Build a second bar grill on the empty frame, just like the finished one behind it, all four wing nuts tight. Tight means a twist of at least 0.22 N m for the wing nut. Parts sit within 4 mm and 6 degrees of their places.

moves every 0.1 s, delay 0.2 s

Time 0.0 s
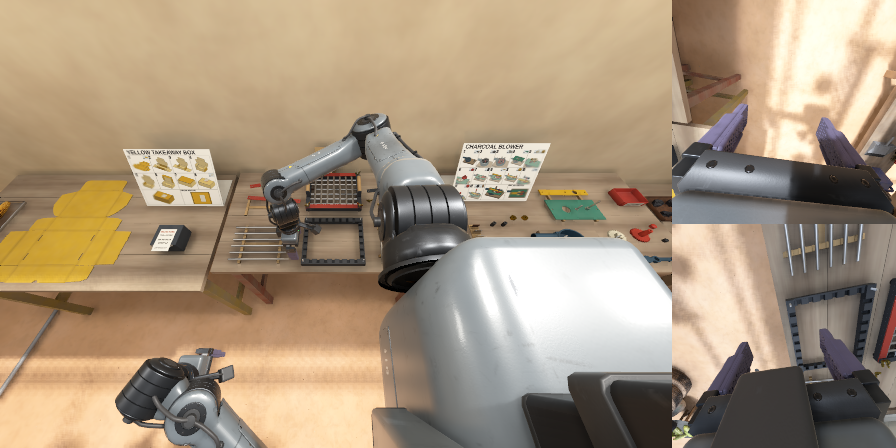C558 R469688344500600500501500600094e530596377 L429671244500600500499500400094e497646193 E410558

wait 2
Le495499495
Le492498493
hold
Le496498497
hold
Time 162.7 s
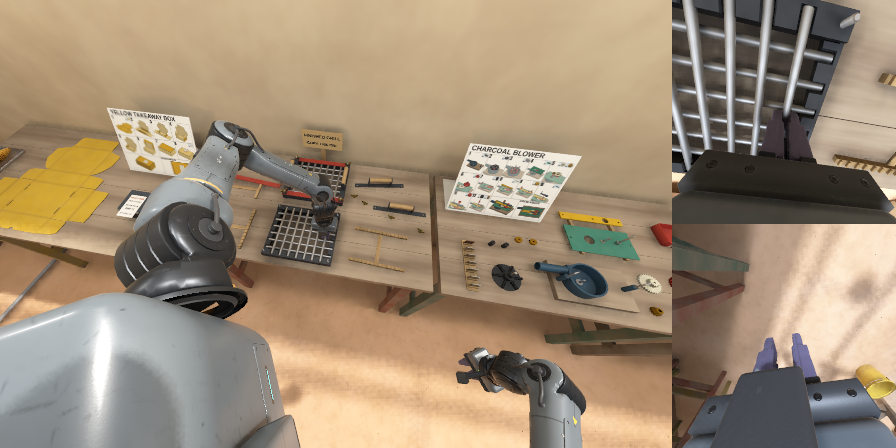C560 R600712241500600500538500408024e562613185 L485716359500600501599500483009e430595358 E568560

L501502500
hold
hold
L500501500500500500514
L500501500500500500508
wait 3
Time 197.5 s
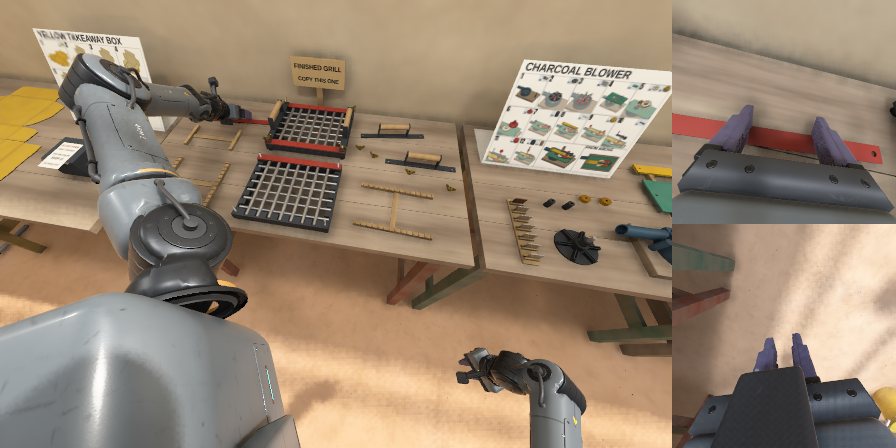C560 R602716242500600500538500407024e564616186 L399649464508564576599500489081e398562349 E568560

L501501492499503500500
L501501493500503500500
L501501493500504500500
L501501492500504500500
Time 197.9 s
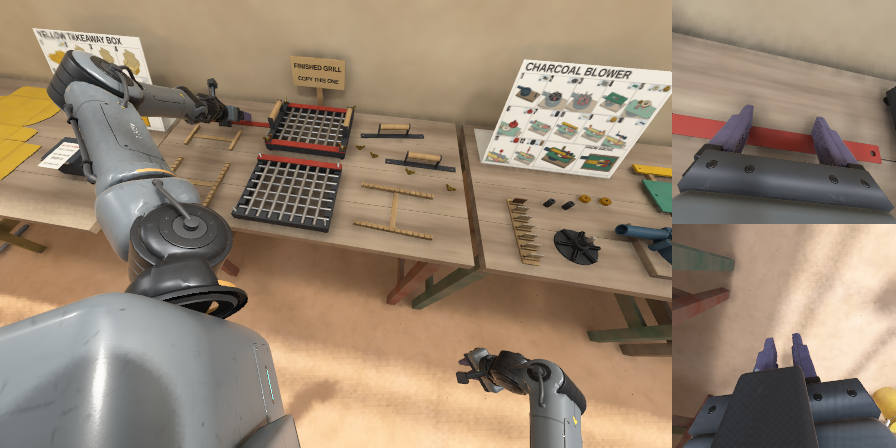C560 R602716242500600500538500407024e564616186 L399649461512564576599500484081e397560347 E568560

L501501492500503500500
L502501493500503500500
L502501493500503500500
L501501493499503500500
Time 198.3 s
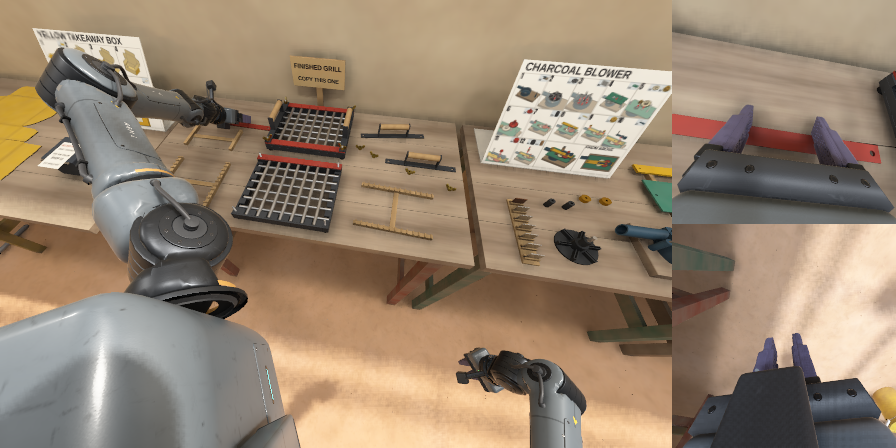C560 R602716242500600500538500407024e564616186 L399649459515564575598500480080e395559346 E568560

L501501495
hold
hold
L501496499
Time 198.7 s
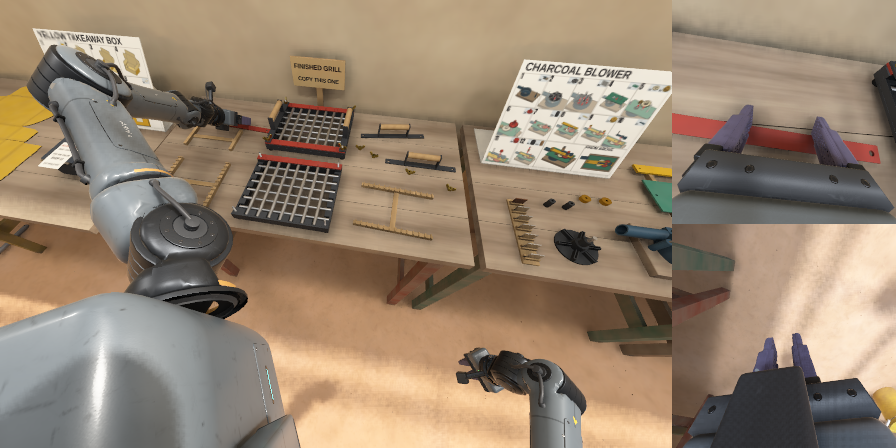C560 R602716242500600500538500407024e564616186 L400649456518565574597501476081e394557345 E568560

L501492500500501500503
L502488501
L503487502500502501496
L503490500498506503500
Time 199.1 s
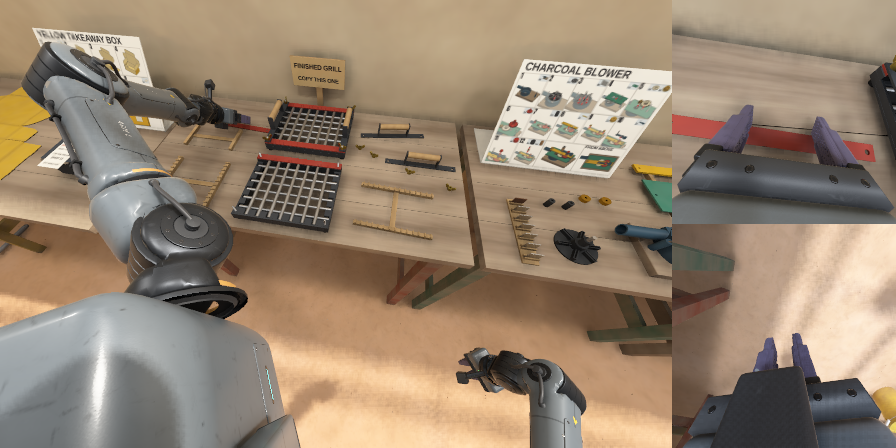C560 R602716241500600500538500407024e564616186 L400647456518565574597501475081e394556344 E568560

L503495498496511506489
L503498497495513507500
L504498497495514508497
L504498497495514508500
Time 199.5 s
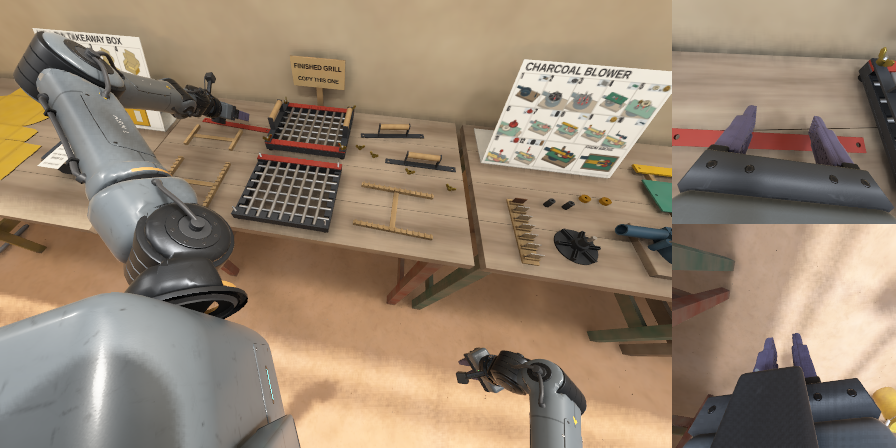C560 R602716241500600500538500407024e564616186 L402643456523569569593506464073e395553344 E568560

L504498497496514508496
L505498496496514507500
L505498496495514507497
L504498496495514508500
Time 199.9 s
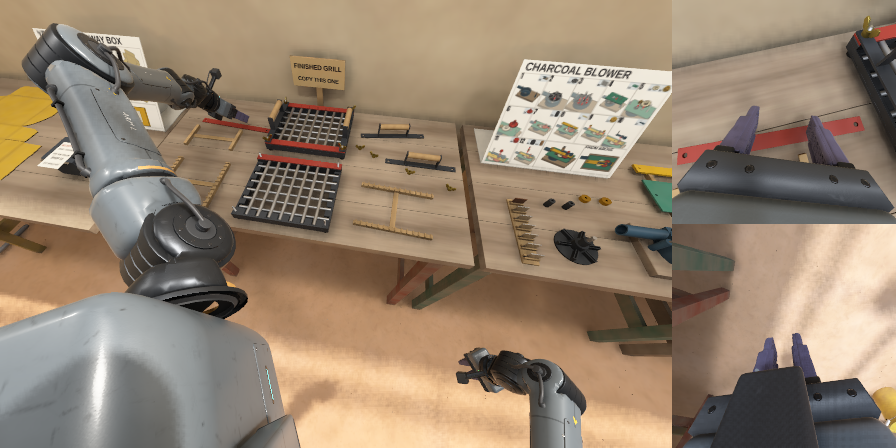C560 R602716242501600500538500407024e564616186 L403642455527575560584512447066e399552346 E568560

L504498496495514508496
L504498495495514508500
L504499495495513508497
L505499496495513508500
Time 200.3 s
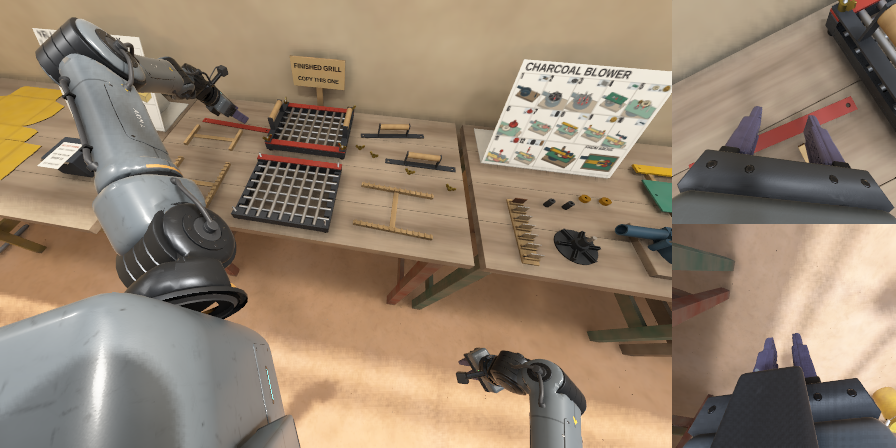C560 R602716242501600500538500407024e564616186 L405641453529584546567517427059e403551349 E568560

L505498496495514507496
L504498496496514507500
L503498496496514508497
L504498496495514508500
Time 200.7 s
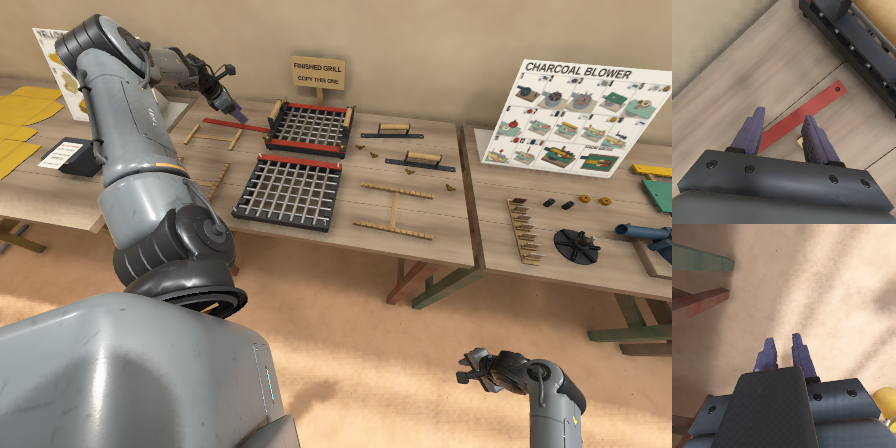C560 R602716242501600500538500407024e564616186 L408640451528590534548518414052e408551352 E568560

L504498496495514508496
L503497495495514508500
L502497495495514508497
L502498496495514508500
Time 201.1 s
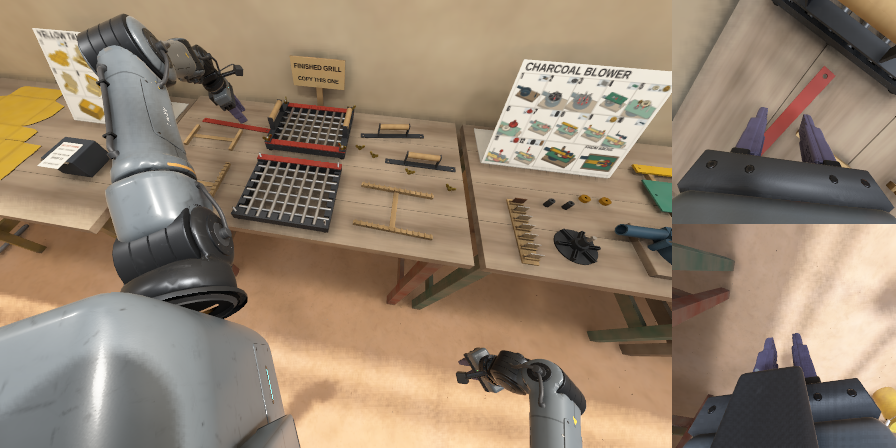C560 R602716242501600500538500407024e564616186 L409640449522595522526516405045e414551355 E568560

L503498496495514507496
L503498497496513507500
L502499497496513508497
L501500497495514508500
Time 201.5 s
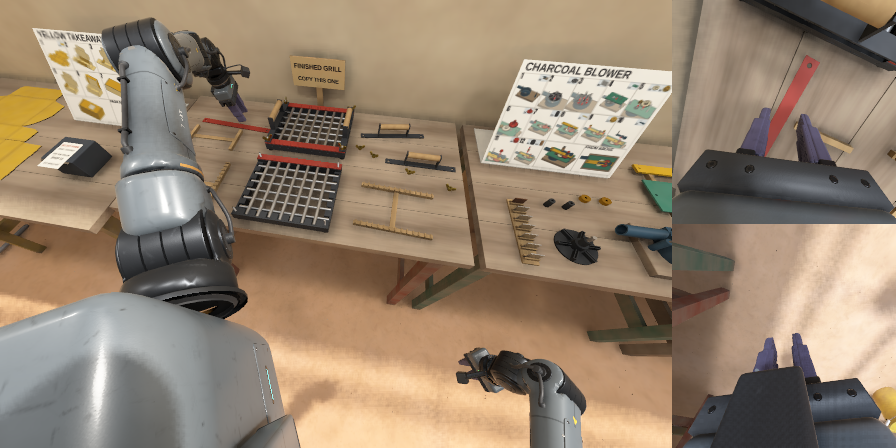C560 R602716242501600500538500407024e564616186 L410638447515598511503511401038e421552358 E568560

L501500498495514508500
L501501498496512507500
L502503499497509505500
L503508501498505503500
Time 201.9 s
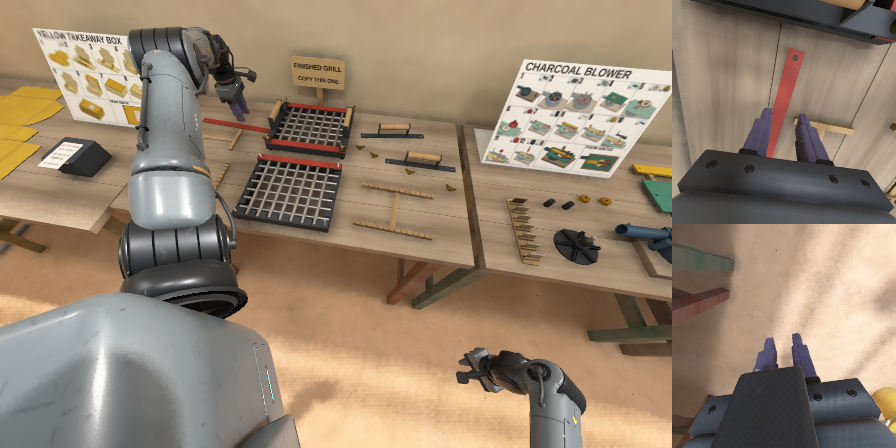C560 R602716242501600500538500407024e564616186 L411639446504600502481503402035e427555360 E568560

L503514502499502501503
L501514503
L500510503
L500505502501500500494
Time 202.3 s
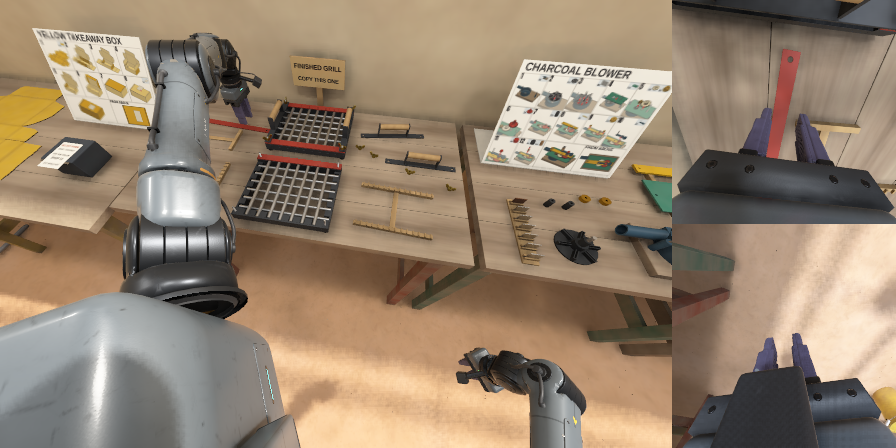C560 R602716242501600500538500407024e564616186 L412643446500600500475500403035e429559362 E568560

hold
hold
L500500500500500500505
hold
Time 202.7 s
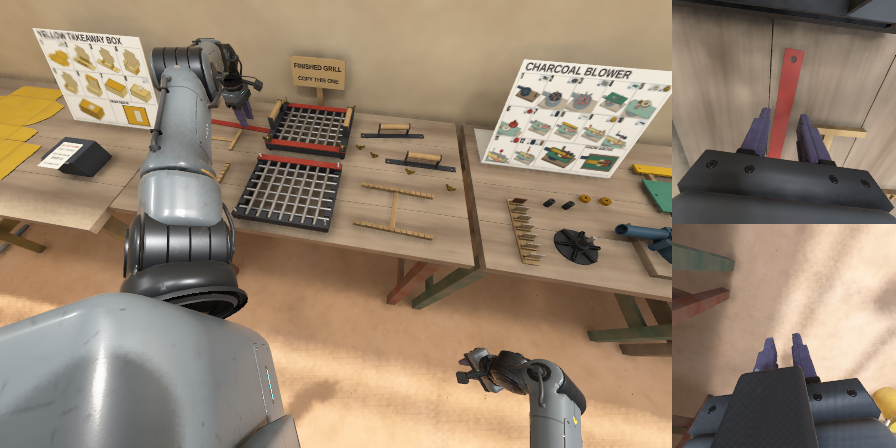C560 R602716242500600500538500407024e564616186 L412645447500600500475500403033e429562362 E568560

hold
L500501500
L499503500499499500500
L499504500
L499505500
L500505501
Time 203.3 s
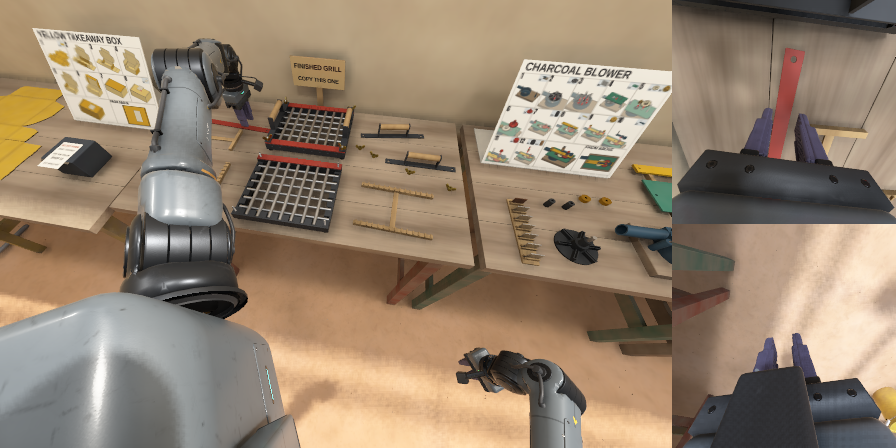C560 R602716242500600500538500407024e564616186 L412645447500600500475500403033e429563363 E568560

L500506501
L500506501
L500506501
L500505501
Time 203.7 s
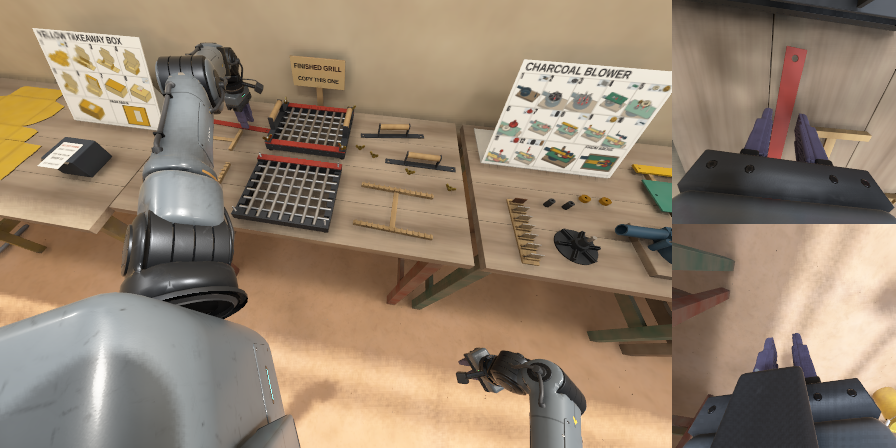C560 R602716242500600500538500407024e564616186 L412648447500600499476500403033e429566363 E568560

L500505500
L500505500
L499504500
hold
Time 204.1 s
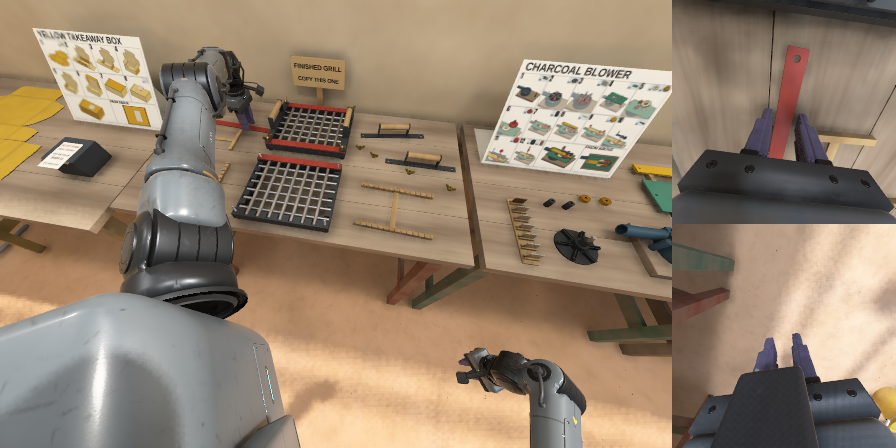C560 R602716242500600500538500407024e564616186 L412650447500600499475500403033e429568363 E568560

L500501501
L501501501
L501502500
hold
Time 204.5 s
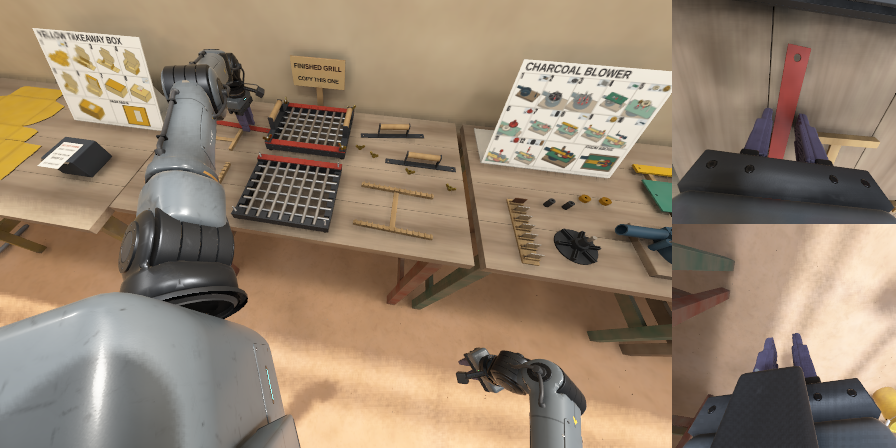C560 R602716242500600500538500407024e564616186 L411651447500600500476500403033e429570363 E568560

L500502500
hold
L500500500
hold
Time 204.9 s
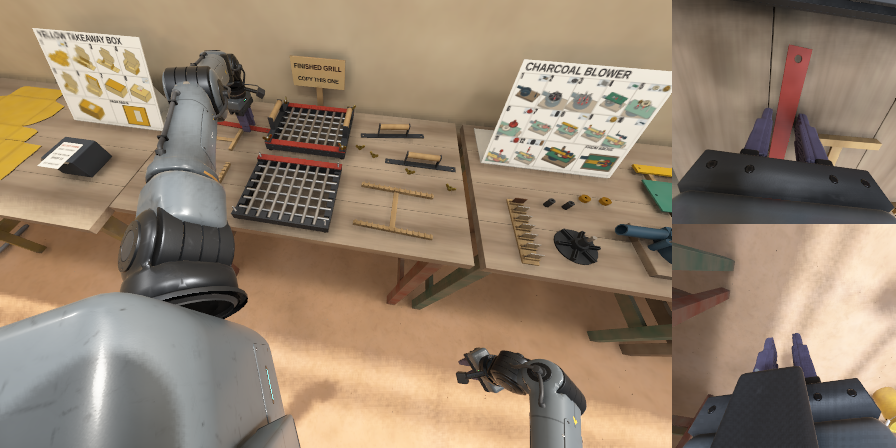C560 R602716242500600500538500407024e564616186 L412652447500600500476500403033e429570363 E568560

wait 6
L500501500500500500468
hold
hold
hold
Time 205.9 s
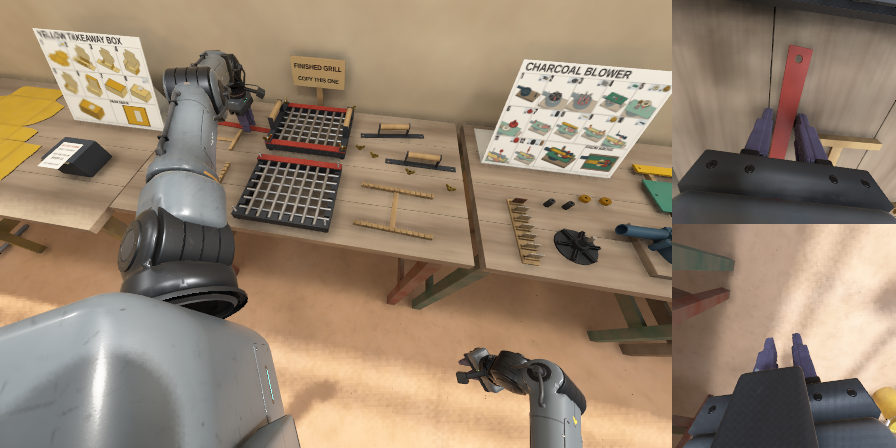C560 R602716242500600500538500407024e564616186 L412652448500600500475500403032e429570363 E568560

L500500499
hold
hold
L500501500
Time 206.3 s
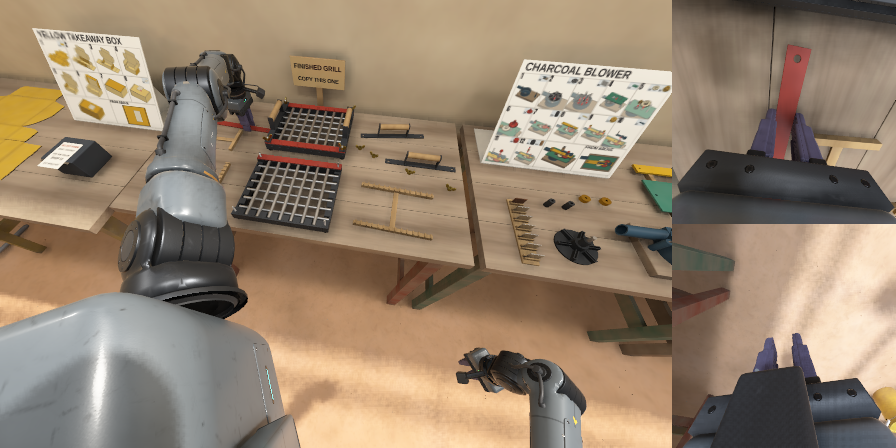C560 R602716242500600500538500407024e564616186 L412652447500600500476500403024e429570363 E568560

hold
hold
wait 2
L500498499
L500494499
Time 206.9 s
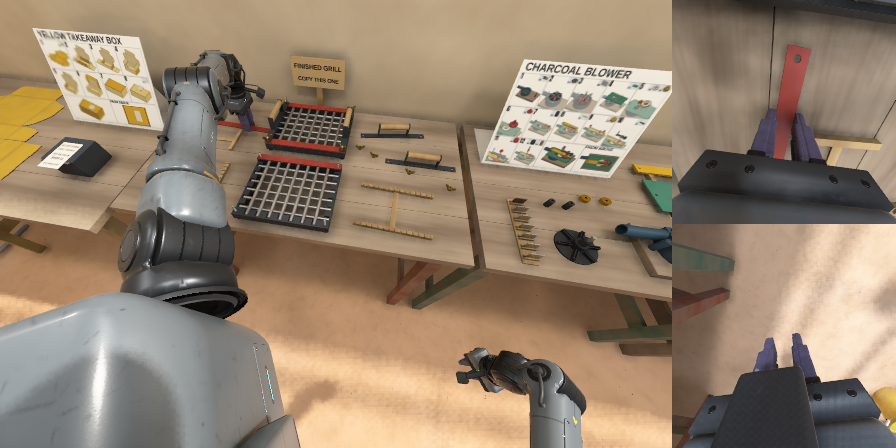C560 R602716242500600500538500407024e564616186 L412652447500600500476500403024e429570363 E568560

L500490501
L500487502
L500486501
L500486500
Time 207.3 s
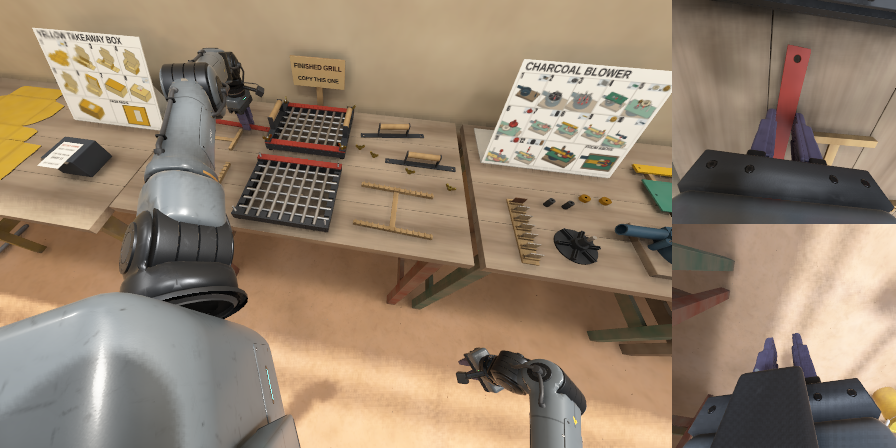C560 R602716241500600500538500407024e564616186 L412650447501600499476500403024e429568363 E568560

L500489500
L499491500
L499495500
hold
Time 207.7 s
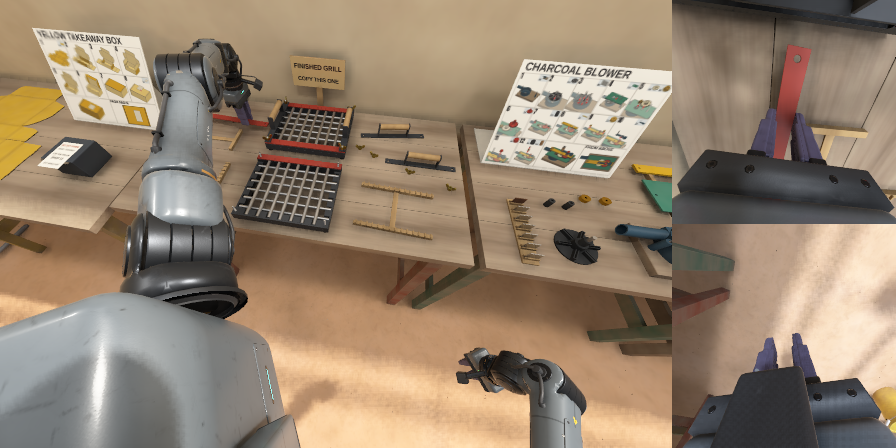C560 R602716241500600500538500407024e564616186 L412645447501600500475500403024e429564363 E568560

L500499501
hold
L500499500
L500495498
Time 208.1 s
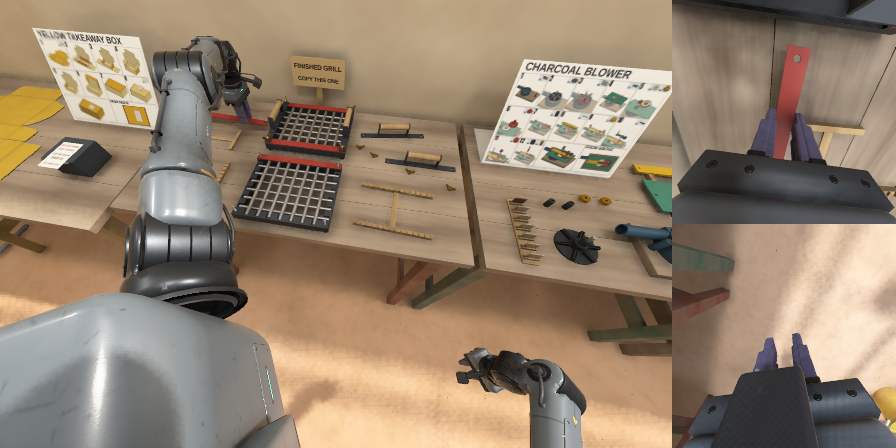C560 R602716241500600500538500407024e564616186 L412643447501600499476500403024e429564363 E568560

L500490496
L499483492500500501500
L498478488
L497477485
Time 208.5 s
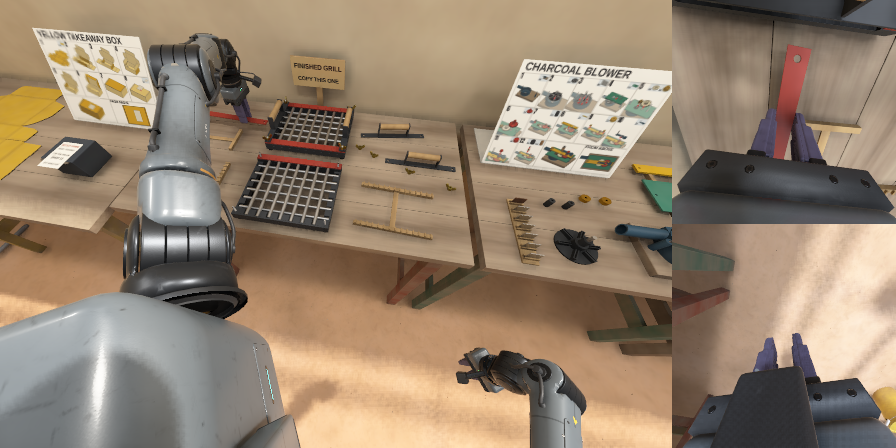C560 R602716241500600500538500407024e564616186 L412641446501600500476500403024e429560362 E568560

L496481481
L496487475
L497492468500498500500
L498496463
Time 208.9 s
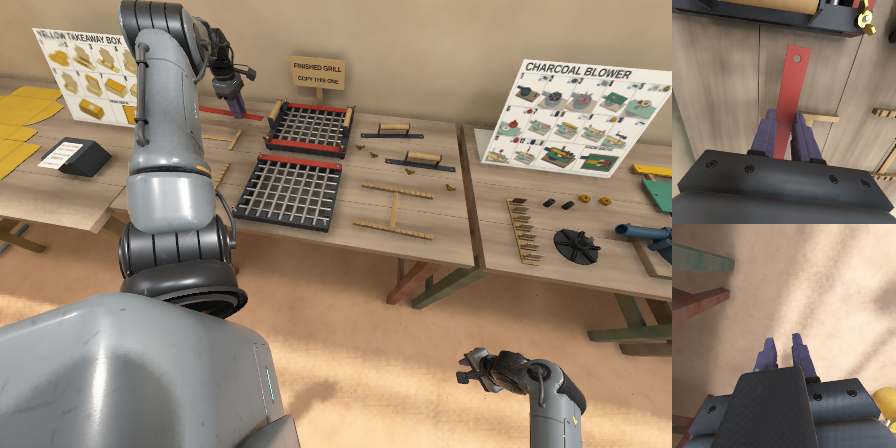C560 R602716242500600500538500407024e564616186 L411633440500600500476500403024e431545358 E568560

L498498462499498501500
L499500462499498501500
L499501462
L498501462500499500500
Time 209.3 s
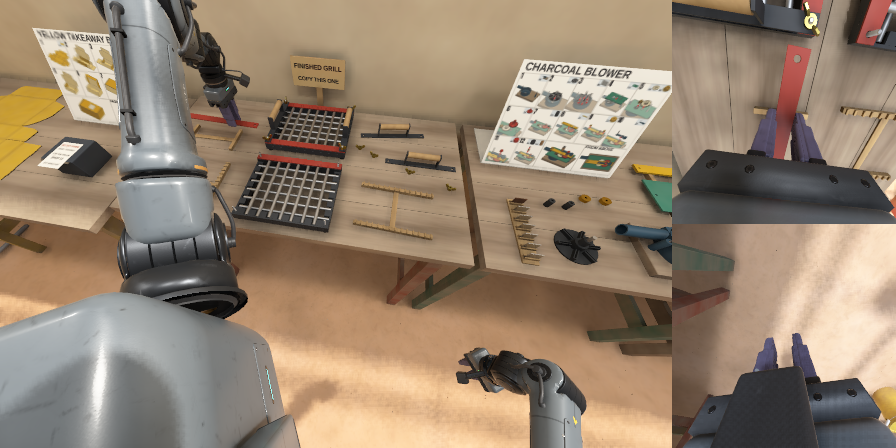C560 R602716241500600500538500407024e564616186 L410631424500600500478500402024e435529352 E568560

L497500462500498500500
L498499464499498500500
L498498469
L498499478500499501500
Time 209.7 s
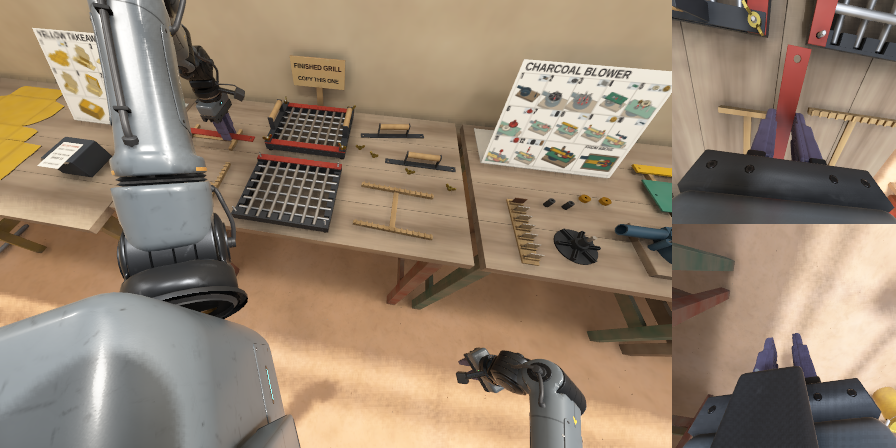C560 R602716241500600500538500407024e564616186 L409631407500600500481500402024e440519346 E568560

L498499487500499501500
L499499494
hold
hold
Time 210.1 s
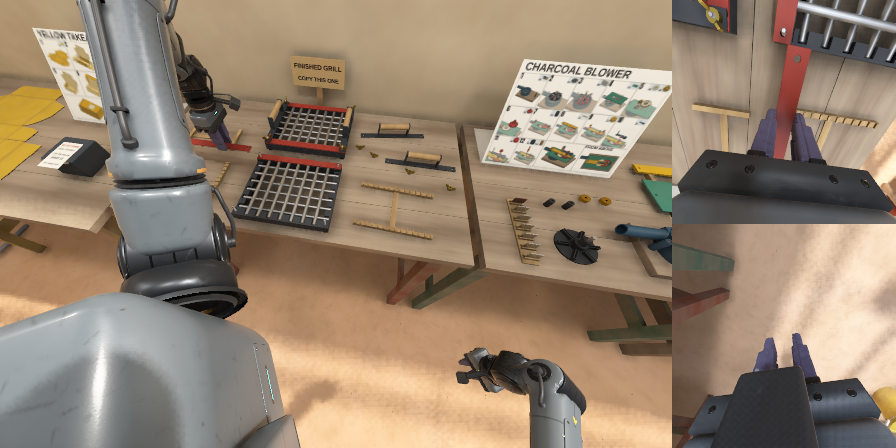C560 R602716241500600500538500407024e564616186 L408631397500600500482500402024e443515342 E568560

hold
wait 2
R500498500 L499500501
R500496500e500496500 Le497497501
R500493500e500493501 L500500500e497495503
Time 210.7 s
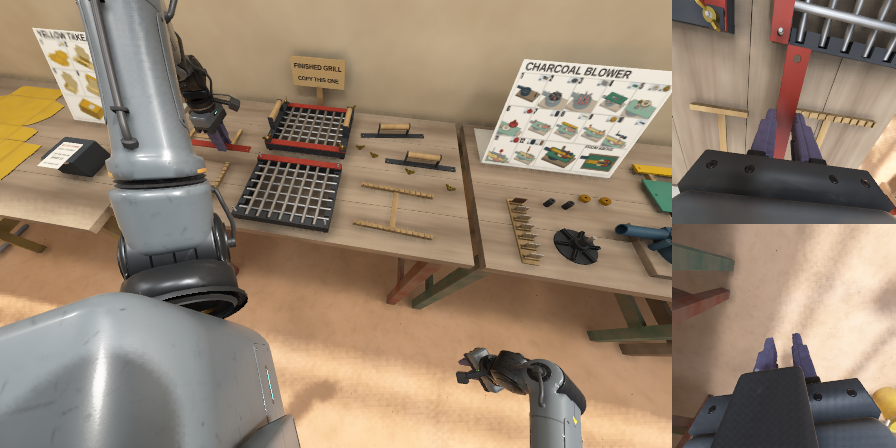C560 R602716241500600500538500407024e564616186 L408631396500600500482500402024e443515342 E568560

R500492501e499491501 Le499495504
R500491501e500490501 Le499496505
R500488500e500488500 Le499495506
R500486500e500486500 Le498493507
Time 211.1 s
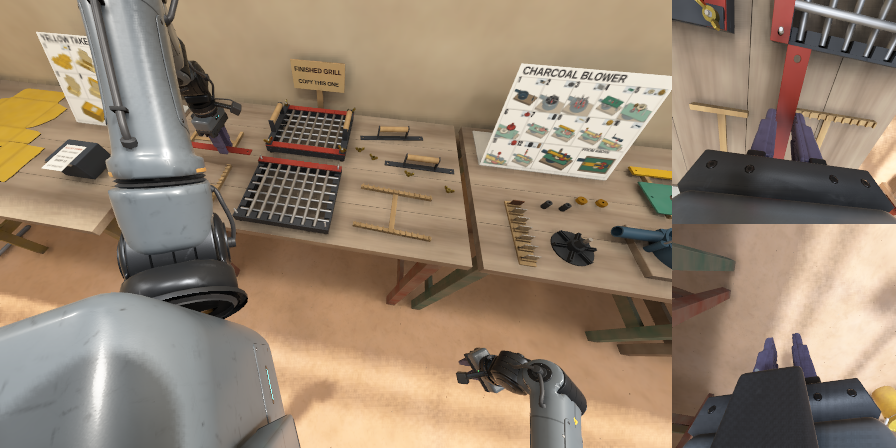C560 R602716239500600500537500407024e564617184 L409635395500600499482499402024e442517341 E568560

R500485500e500484500 Le498493507
R499484501e500483500 Le498493508
R500482501e500482500 Le497492508
R500481500e500481500 Le497492508
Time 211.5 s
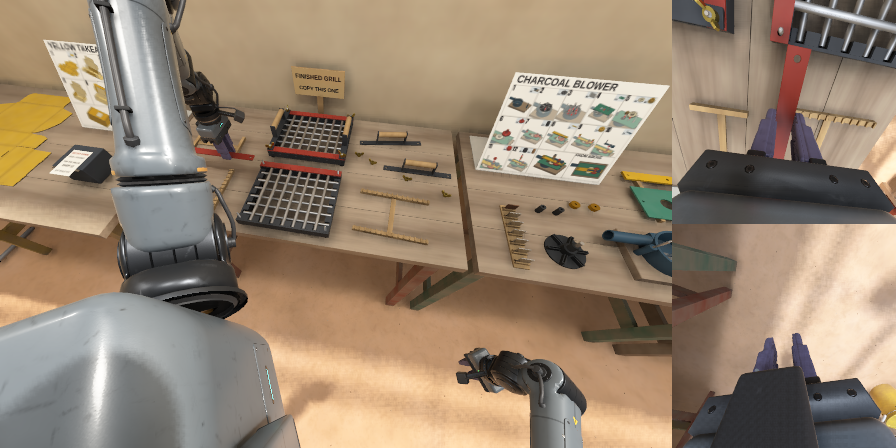C560 R603712241500600500538500407024e565613186 L409636397500600499482499402024e442515346 E568560

R500480500e500480500 Le497493509
R500479500e500480499 Le497493509
R500478500e500479499 Le496493508
R500478500e501479499 Le496493508
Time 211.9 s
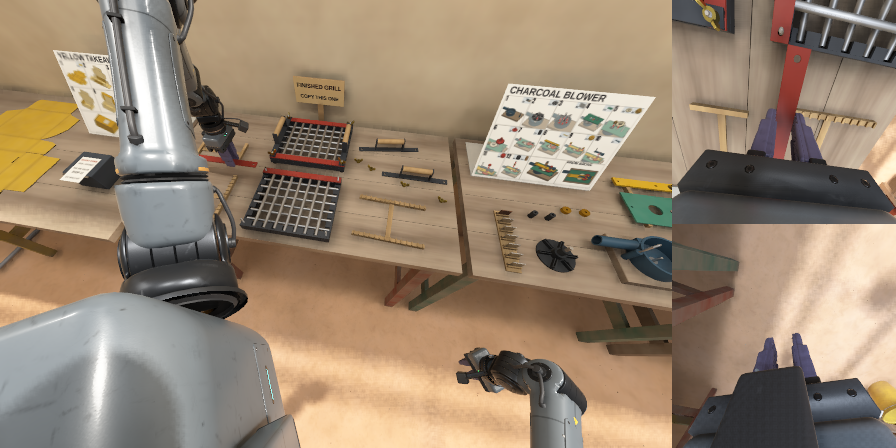C560 R604711239501600500538500407024e566612183 L410644393500600499482499402024e441520346 E568560

R500478500e501479499 Le496493508
R500478500e500479499 Le496493508
R500478501e500479500 Le496493508
R499478501e500479500 Le496494507
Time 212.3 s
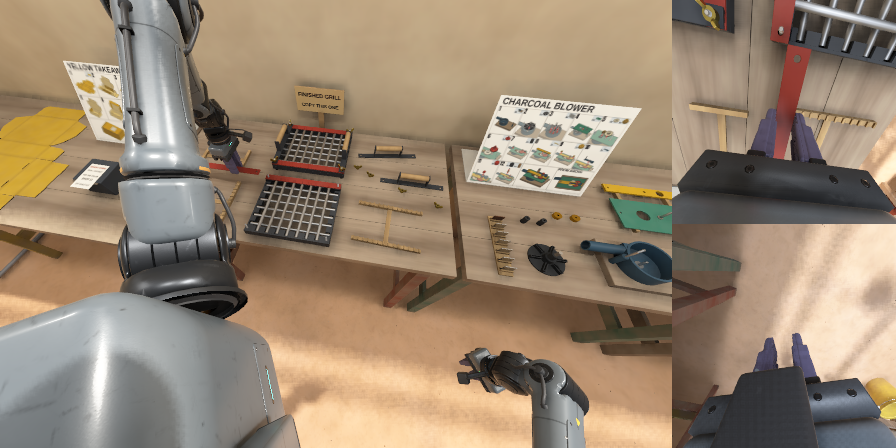C560 R605707240501600500537500407024e568610184 L412651396500600499482499402024e441523352 E568560

R499479500e500479500 Le496494507
R500480500e500479501 Le495494506
R500482500e500480501 Le495494506
R500482501e499481501 Le495495505
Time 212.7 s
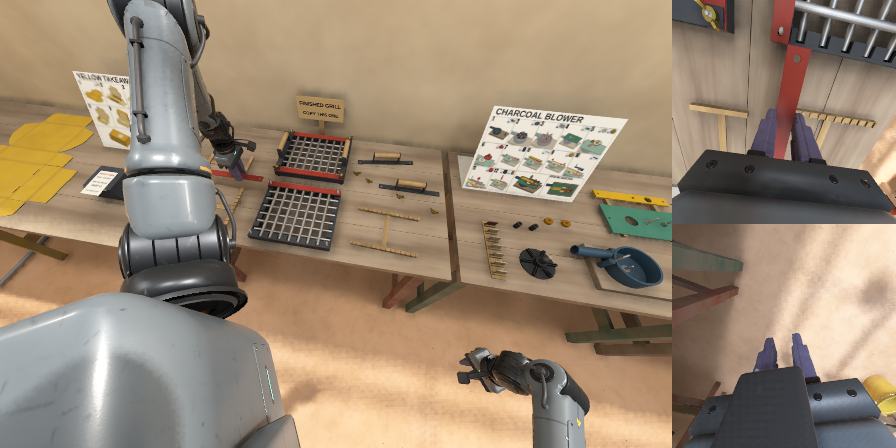C561 R600710232500600500537500407024e562612176 L408663389500600499481499402024e434532348 E568560

R500483500e499482502 Le495495505
R500485500e498482502 Le496495505
R500487500e499485502 Le497496504
R500489501e500489500 Le497497502
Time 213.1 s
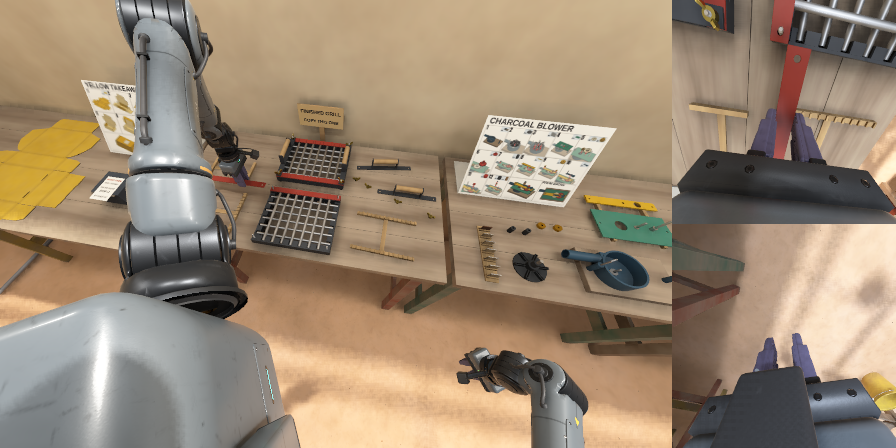C560 R603711241500600500538500407024e566613186 L410672396500600499482499402024e434539358 E568560

R500491500e500491499 L500498500e498497501
R500492500e500492499 Le499497501
R500495500e500494500
R500497500
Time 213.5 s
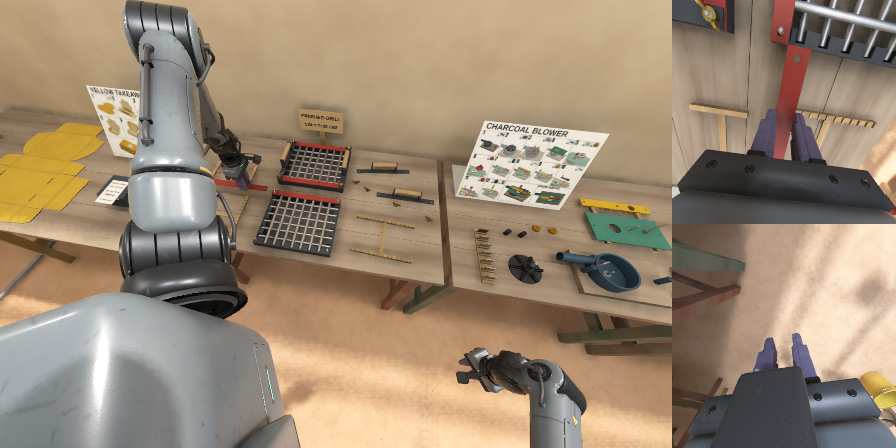C559 R601710243501600500537500407024e563610188 L409675399500600499482499402024e431541362 E568560

hold
hold
L503498498
L507498493
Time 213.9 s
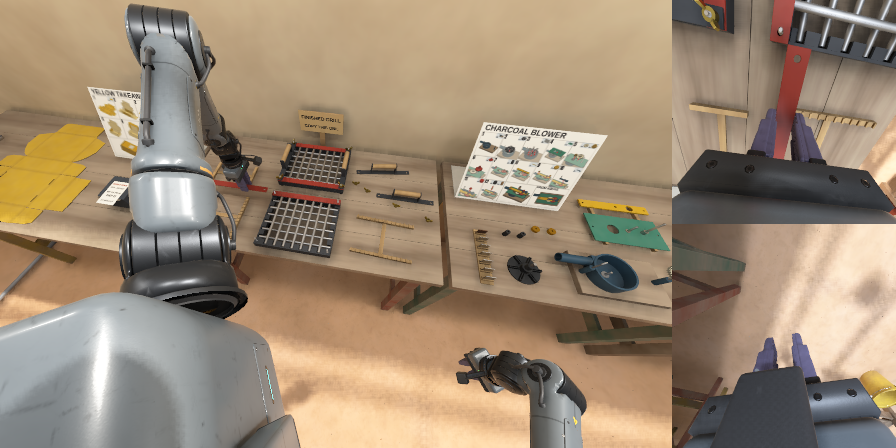C559 R601710243500600500537500407024e563610188 L409677399500600499482499402024e431542362 E568560

L514499487
L519499481
L524499477
L527499475
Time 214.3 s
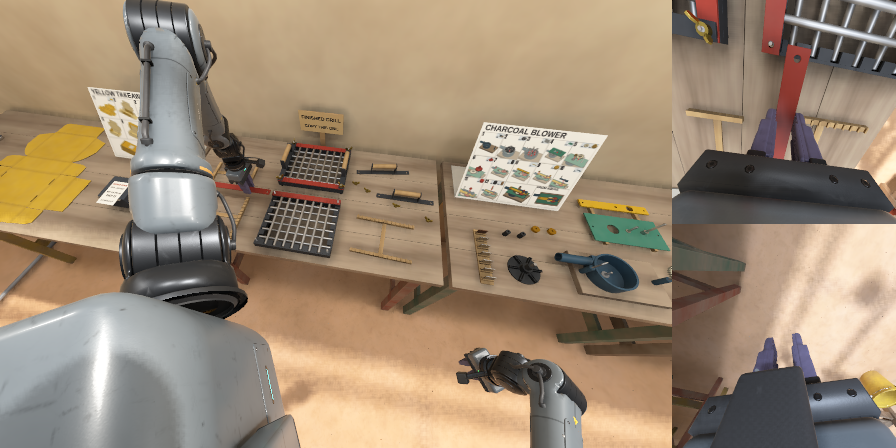C559 R601710243500600500537500407024e563610188 L413676395500600500482500402024e432540362 E568560

L528499473
L528499472
L528499472
L528499473
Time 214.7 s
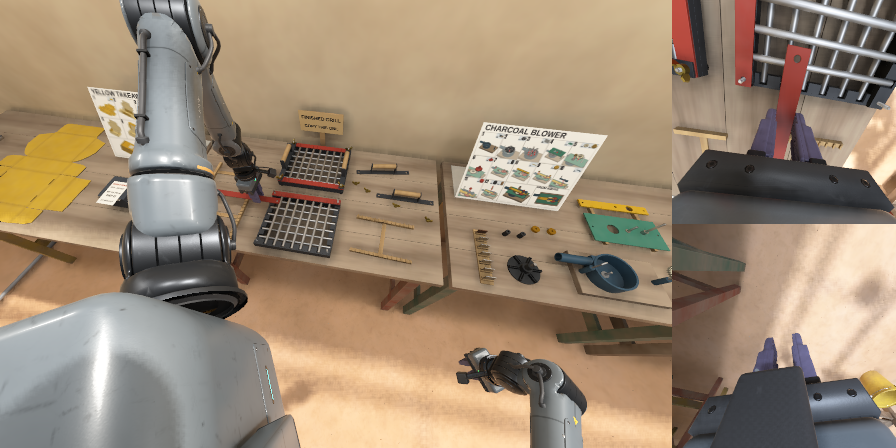C559 R601710243500600500537500407024e563610188 L423676385500600500482500402024e436535361 E568560

L527500473
L527500473
L528499473
L529498473
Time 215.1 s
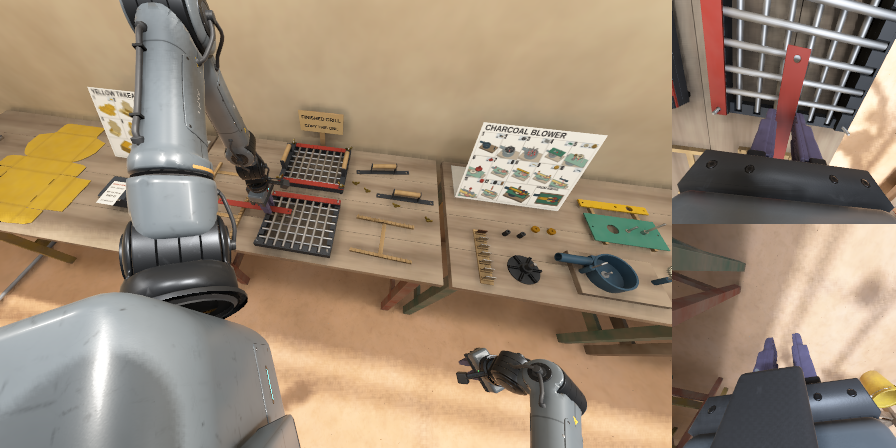C559 R601710243501600500537500407024e563610188 L437676371500600500482500402024e439532360 E568560

L529499473e507499500
L527500473e507502502
L526499472e505503502
L527499472e504505503
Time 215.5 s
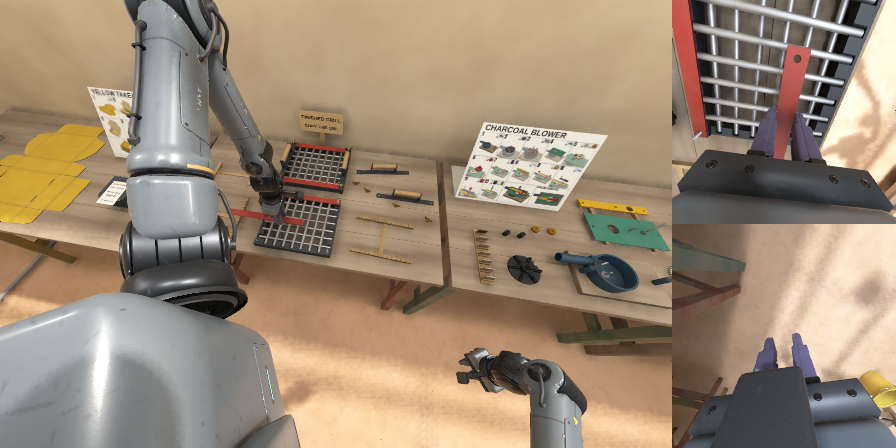C559 R601710243500600500537500407024e563610188 L450676359500600500482500402024e441531359 E568560

L528499472e505508503
L528499472e506510504
L526499473500500499500e506512505
L525500475e506514506
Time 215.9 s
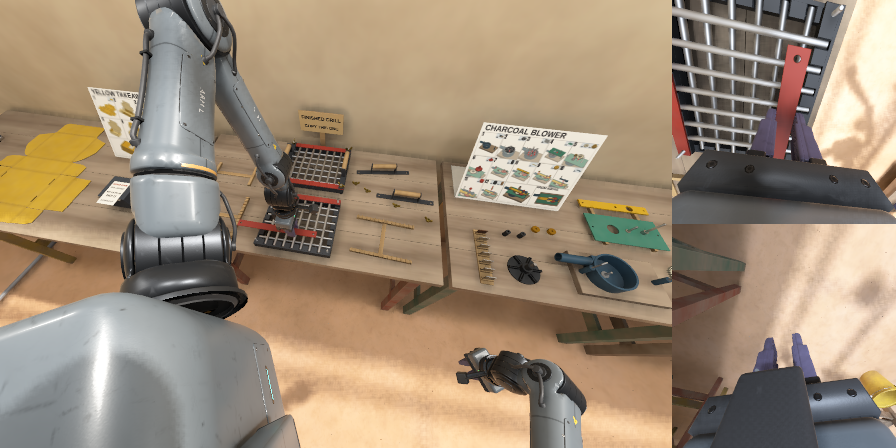C559 R601710243500600500537500407024e563610188 L462676347500600500482500402024e443533361 E568560

L519502481
L513504488
L507506494
L504508498
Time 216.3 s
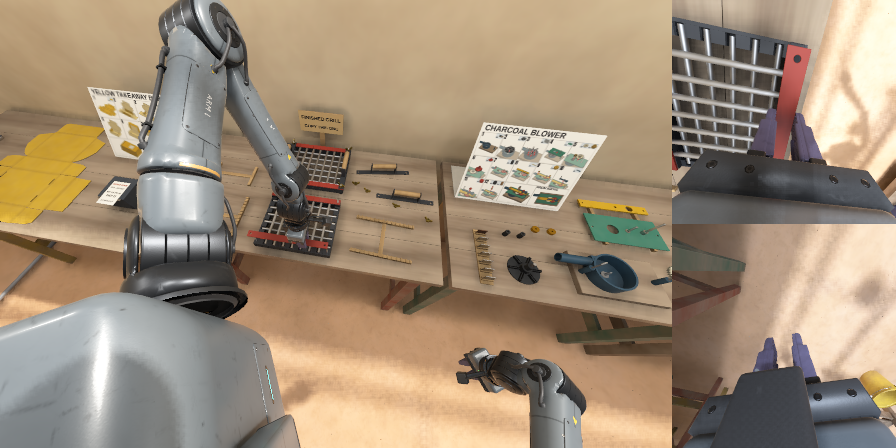C559 R601710243500600500537500407024e563610188 L470677338501600500482500402024e446540363 E568560

L501508500
L500508501
L499505500500500501500
hold
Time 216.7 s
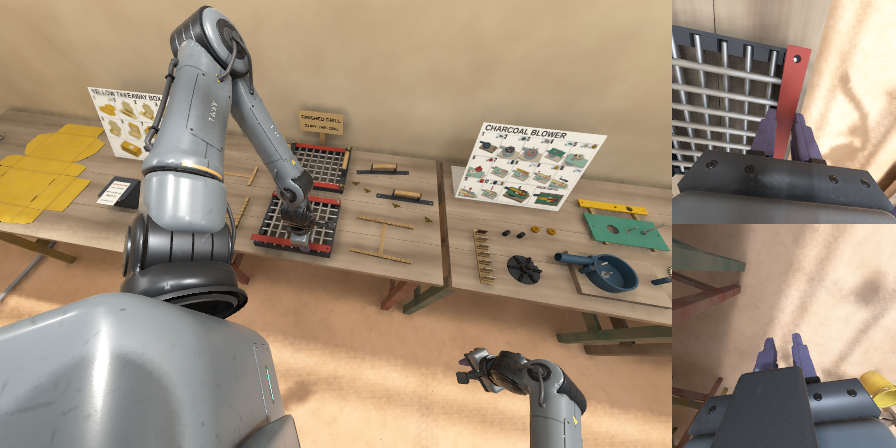C559 R601710243500600500537500407024e563610188 L473680336501600500482500402024e446545365 E568560

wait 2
L499500501
hold
L499501501
L499501500500500501500
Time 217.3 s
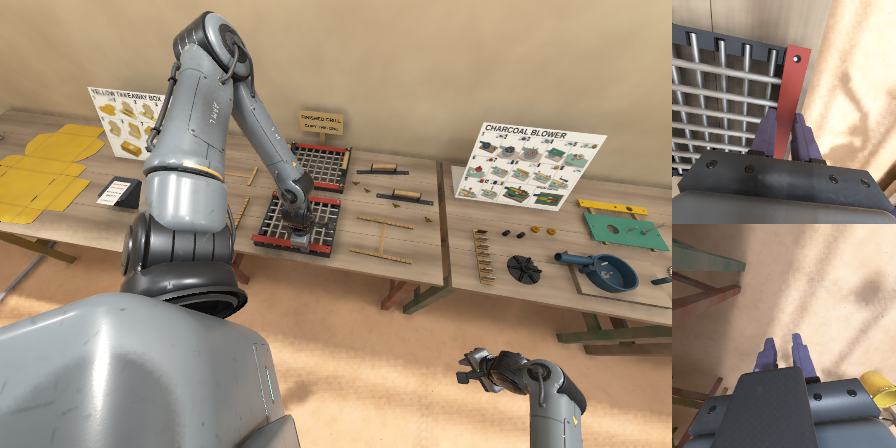C559 R601710243500600500537500407024e563610188 L472682336501600500482500402024e446547365 E568560

hold
hold
hold
L500500501
